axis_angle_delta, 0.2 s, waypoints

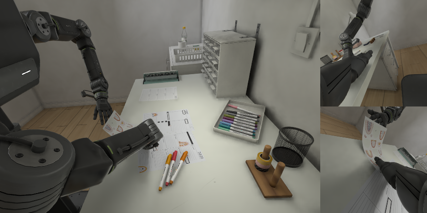R 401 91 723, -4 9 -100, -35 93 9, 24, tips 47 87 63, 22 118 84, 4 129 86, -15 122 82, -33 102 74. L 188 229 769, -13 -36 -92, -55 80 -24, 25, tips 47 -87 62, 22 -120 81, 4 -129 86, -14 -121 82, -34 -104 70. Camera 530 -374 1198, -8 86 -51, 99 2 -10

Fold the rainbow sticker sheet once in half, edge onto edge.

right position: 0.0 0.0 -0.1; rotation: -0.94 -0.33 0.01 0.4; gripper: 2.6; thumb: 0.0 0.0 0.0; index: 0.0 0.1 -0.3; middle: -0.1 0.1 -0.4; ring: 0.0 0.0 0.1; little: 0.0 0.2 -0.2
left position: 3.5 -0.6 2.5; rotation: -0.96 -0.23 0.15 0.3; gripper: 2.5; thumb: 0.0 0.0 0.0; index: 0.0 0.0 0.0; middle: 0.0 0.0 -0.1; little: 0.0 0.0 0.0
